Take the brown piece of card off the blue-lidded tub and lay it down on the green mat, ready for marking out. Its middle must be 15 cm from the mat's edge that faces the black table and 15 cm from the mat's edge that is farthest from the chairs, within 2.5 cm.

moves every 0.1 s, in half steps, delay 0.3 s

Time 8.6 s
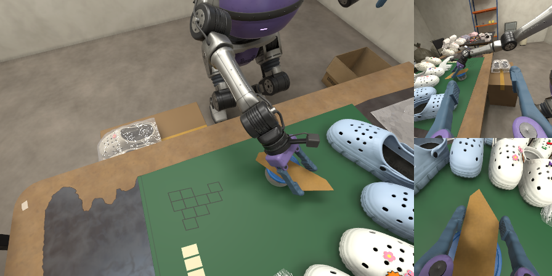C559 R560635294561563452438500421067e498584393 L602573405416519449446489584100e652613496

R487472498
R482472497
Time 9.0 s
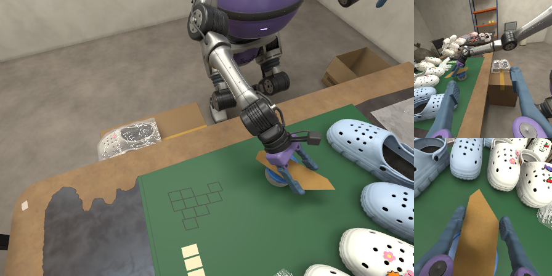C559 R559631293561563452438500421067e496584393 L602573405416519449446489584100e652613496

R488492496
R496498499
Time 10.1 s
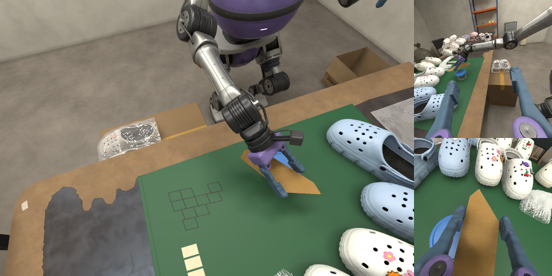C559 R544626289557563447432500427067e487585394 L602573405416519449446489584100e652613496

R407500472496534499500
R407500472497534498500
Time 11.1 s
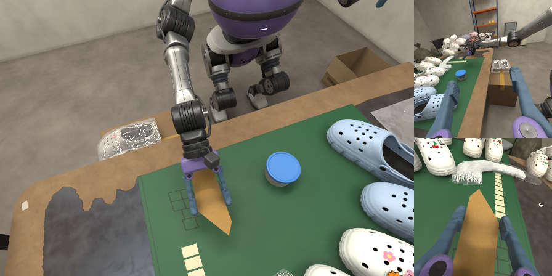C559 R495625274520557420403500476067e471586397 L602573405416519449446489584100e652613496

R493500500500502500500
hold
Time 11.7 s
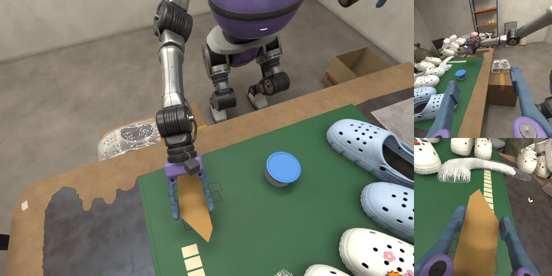C559 R486626272517557419402500480067e471583396 L602573405416519449446489584100e652613496

R500540500e501538498 L500540500e499538502
R500550500e503540499 L500550500e497544505
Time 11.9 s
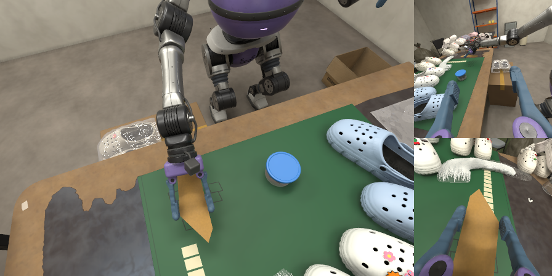C559 R486626272517557419402500480067e471584396 L602573405416519449446489584100e652613496

R500550500e504540498 L500550500e497544505
R500544500e503540499 L500544500e499542502
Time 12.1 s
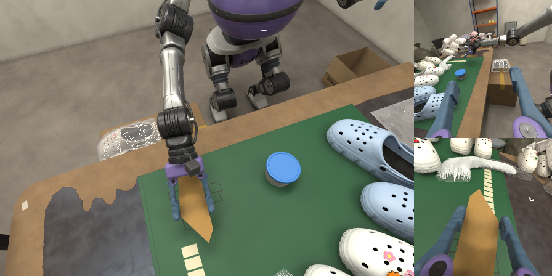C559 R486628272517557419402500480067e471586396 L602575406416519449446489584100e651615496

R500540500e501540498 L500540500e500540500
R500540500e500540500 L500538500e501538498
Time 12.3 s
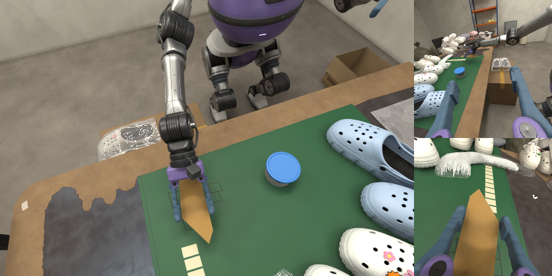C559 R486634272517557419402500480067e471590396 L602581406416519449446489584100e651620496

R500538500e500540500 L500536500e502538497
R500528500e494540501 L500528500e505536493
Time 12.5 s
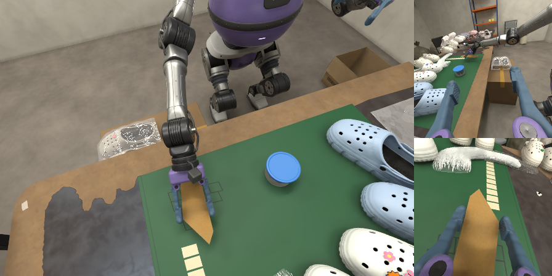C559 R486639272517557419402500480067e472595395 L602586406416519449446489584100e651625497

R500512500e494526501 L500514500e504524491
hold
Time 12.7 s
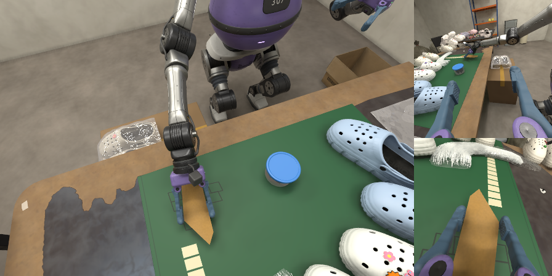C559 R486643272517557419402500480067e472599395 L602590406416519449446489584100e651629497

hold
R500502500
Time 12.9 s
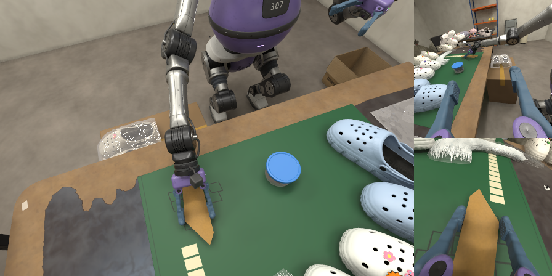C559 R486647272517557419402500480067e471604396 L602594405416519449446489584100e651633496

hold
R500500500500500500523
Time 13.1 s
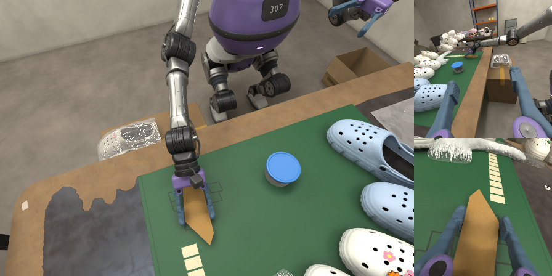C559 R486647272517557419402500480067e471605396 L602594405416519449446489584100e652634495

hold
hold
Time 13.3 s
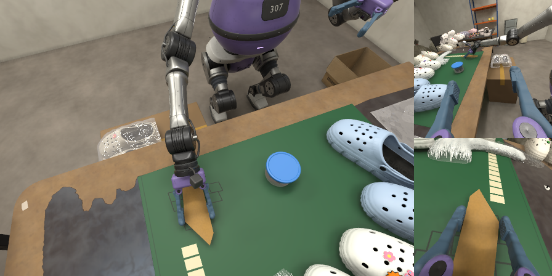C559 R486647272517557419402500480067e471605396 L602594406416519449446489584100e651634496

hold
R500500500500500500510
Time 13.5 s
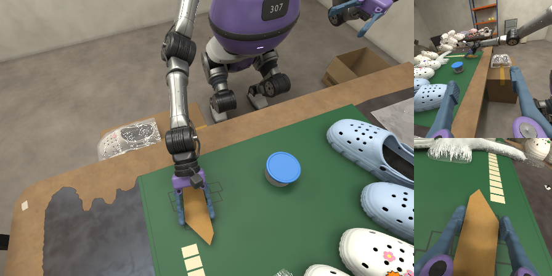C559 R486647272517557419402500480068e471605396 L602594405416519449446489584100e651634496

R501484503
R498466506
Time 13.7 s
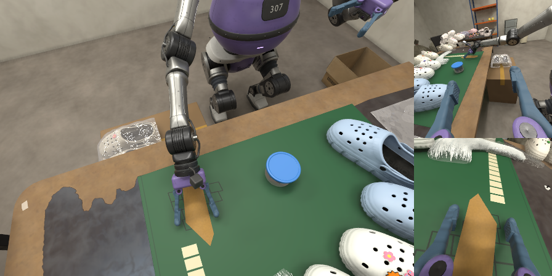C559 R486647272517557419402500480090e471605396 L602594405416519449446489584100e651634496

R497450515
R497444525
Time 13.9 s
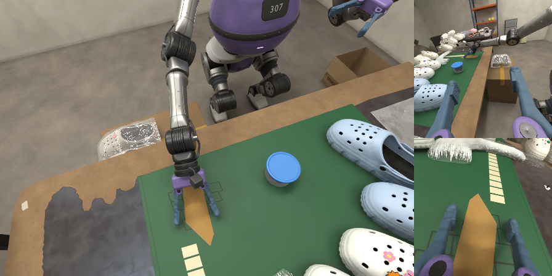C559 R486647272517557419402500480100e471605396 L602594405416519449446489584100e651634496

R492442536
R491444545
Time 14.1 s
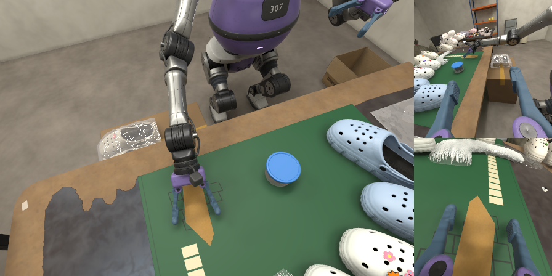C559 R486643272516556419402500480100e469605397 L602594405416519449446489584100e651634496

R492452546
R493462541
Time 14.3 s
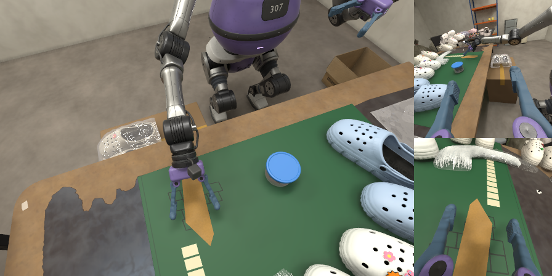C559 R486637275516557419402500480100e464606399 L602594405416519449446489584100e651634496

R492472536
R494480530
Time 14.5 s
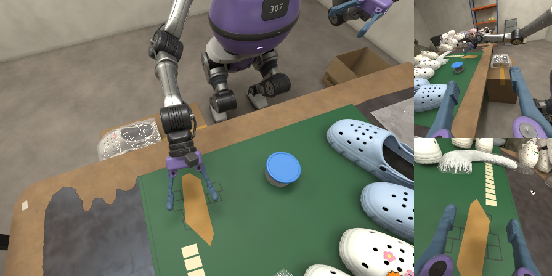C559 R484631280516557419402500480100e458607403 L602594406416519449446489584100e651634496

R497488518
hold
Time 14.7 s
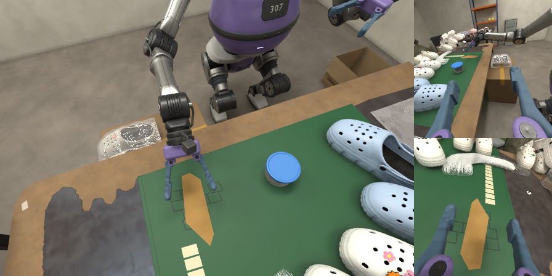C559 R484626285516556419402500480100e453608406 L602594406416519449446489584100e651634496

R500500500
hold
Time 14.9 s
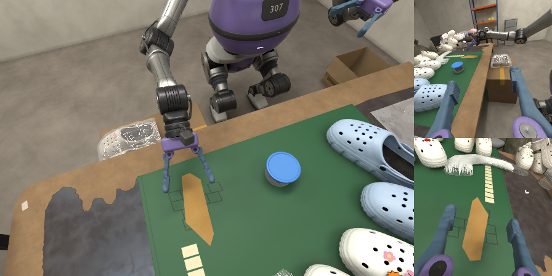C559 R483624288516556419402500480100e450608408 L602594406416519449446489584100e651634496

hold
hold
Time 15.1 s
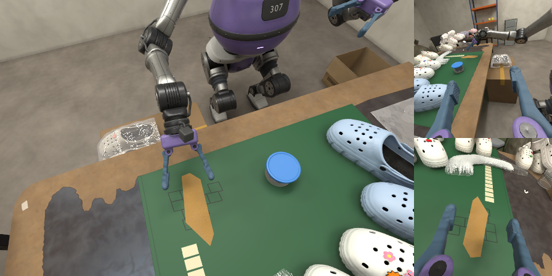C559 R483623289516557419402500480100e449608408 L602594406416519449446489584100e651634496

hold
hold
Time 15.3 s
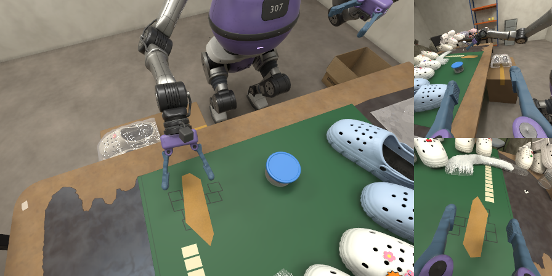C559 R483623289517557419402500480100e449608408 L602594406416519449446489584100e651634496

hold
hold
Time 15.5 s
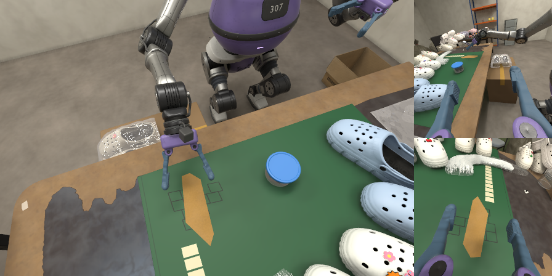C559 R483623289517557419402500480100e449608408 L602594405416519449446489584100e651634496

hold
hold
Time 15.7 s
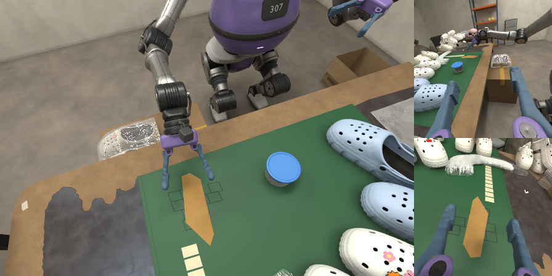C559 R483623289517557419402500480100e449608408 L602594406416519449446489584100e651634496

done
